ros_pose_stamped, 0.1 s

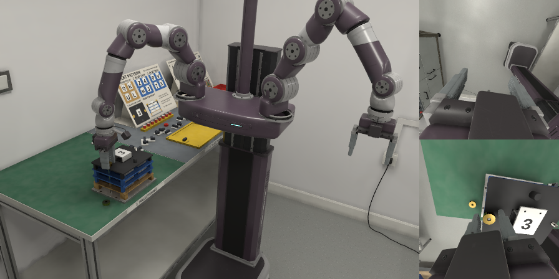R 404 -332 145, 0 0 -100, -94 -33 1, 41. L 174 529 324, 0 0 -100, 0 -100 0, 94. Base. Camera 1266 546 817, -80 -42 -43, -48 88 4
right_pose: {position: {x: 0.4044, y: -0.3317, z: 0.1454}, orientation: {x: 0.815, y: -0.580, z: 0.000, w: 0.003}}
right_gripper: {position: 0.0415}
left_pose: {position: {x: 0.1739, y: 0.5285, z: 0.3235}, orientation: {x: 1.000, y: 0.000, z: -0.001, w: 0.001}}
left_gripper: {position: 0.0940}
base: {forward: 0.0000, left: 0.0000, turn_left: 0.000}

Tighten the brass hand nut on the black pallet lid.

right_pose: {position: {x: 0.4044, y: -0.3318, z: 0.1447}, orientation: {x: 0.886, y: -0.464, z: -0.001, w: 0.006}}
left_pose: {position: {x: 0.1740, y: 0.5286, z: 0.3235}, orientation: {x: 1.000, y: 0.000, z: 0.000, w: 0.001}}
base: {forward: 0.0002, left: 0.0000, turn_left: 0.000}
